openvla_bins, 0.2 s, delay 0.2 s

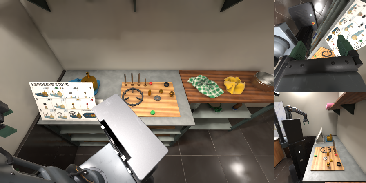R -506 119 453, 0 62 79, -64 -60 47, 94. Base. Head -130 52. Camera 835, 0 -62 -79

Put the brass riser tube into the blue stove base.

128 128 128 128 128 128 255 125 128 124 128 128
